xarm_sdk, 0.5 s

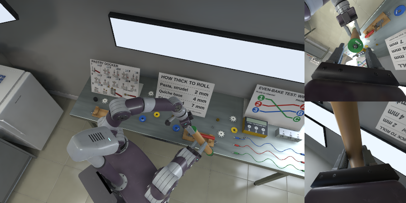R 476 -128 248, 96 15 22, -3 88 -47, 44. L 425 -47 409, 24 -43 -87, 54 81 -25, 65. Base. Camera -12 -272 1474, 31 40 -86, 77 -64 -2
right.set_servo_cartesian([476.5, -128.1, 247.5, -64.7, 58.9, -59.1])
right.set_gripper_position(394)
left.set_servo_cartesian([425.5, -46.6, 409.1, -163.9, 25.3, 153.3])
left.set_gripper_position(584)
base.move(0.0, 0.0, 0.0)

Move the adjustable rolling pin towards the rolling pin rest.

right.set_servo_cartesian([475.9, -128.2, 248.7, -64.6, 58.9, -59.0])
right.set_gripper_position(301)
left.set_servo_cartesian([424.6, -46.8, 409.5, -163.9, 25.3, 153.3])
base.move(-74.4, 22.0, 1.1)
